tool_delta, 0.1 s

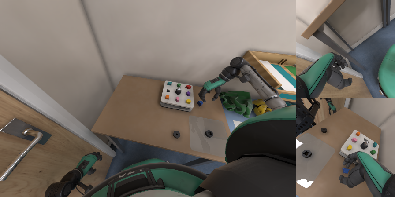R 374 460 369, 21 94 -26, -96 25 14, 34, tips 15 22 124, 24 71 125, 6 72 125, -10 41 66, -21 39 60. L -289 707 61, -1 100 0, -21 -1 -98, 40, tips 15 -19 125, 21 -74 125, 4 -74 125, -12 -75 122, -27 -77 109. Base. Camera 1352, 1 78 63, 100 -2 0

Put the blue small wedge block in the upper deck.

R486507504484482475499t500500500i500500500m500501500r500500499l500500500 L500500500t501500499i500500500m500499500r500500500l500500500
